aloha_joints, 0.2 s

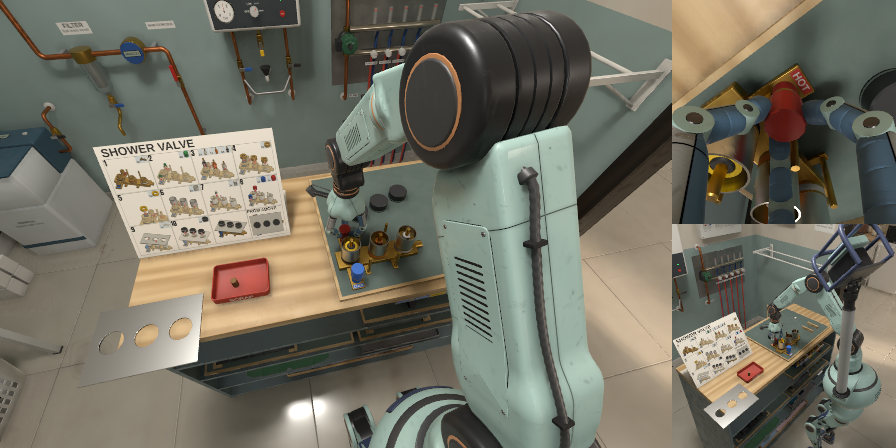R joints -4 27 105 -1 41 73, 470 32 70, -1 0 -100, 37 -93 0, 24, tips 0 -19 146, 15 15 145, -19 6 146. Torso joints 285. Base. Head -17 52. Camera 45 188 669, 59 -18 -78, -30 -96 0
[-0.066, 0.468, 1.838, -0.014, 0.713, 1.266, 0.17, 0.000, -0.019, 0.146, 0.015, 0.015, 0.145, -0.019, 0.006, 0.146, 0.285, 0.000, 0.000, 0.000, -0.299, 0.901]

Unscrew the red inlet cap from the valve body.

[-0.065, 0.464, 1.843, -0.015, 0.713, 1.255, 0.15, -0.001, 0.012, 0.126, -0.015, -0.016, 0.115, 0.022, -0.006, 0.115, 0.285, 0.000, 0.000, 0.000, -0.299, 0.901]
